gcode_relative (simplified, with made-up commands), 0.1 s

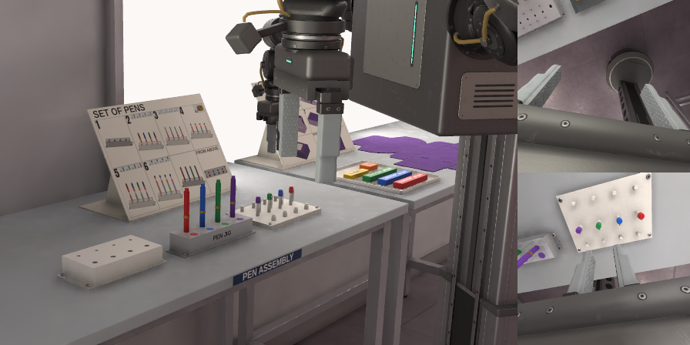R 123 -626 1045, 0 0 -100, -83 -56 0, 26. L 435 414 1271, 0 0 -100, 0 -100 0, 110. Base. Camera 730 1197 1465, -29 -93 -25, -96 29 3

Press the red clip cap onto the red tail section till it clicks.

T1 G91 G1 X-15.3 Y-12.5 Z-7.8
